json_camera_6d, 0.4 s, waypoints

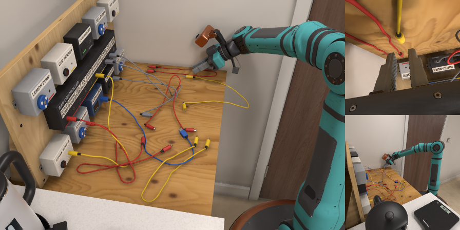R 95 -186 1286, -79 40 47, -12 64 -76, 18. Camera 738, -1 -76 -65
{"arm": {"position": [0.095, -0.186, 1.286], "rotation": [0.602, 0.654, 0.458, -0.124, 0.643, -0.756], "gripper": 0.018}}

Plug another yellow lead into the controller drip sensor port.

{"arm": {"position": [0.086, -0.177, 1.295], "rotation": [0.600, 0.655, 0.459, -0.122, 0.642, -0.757], "gripper": 0.018}}
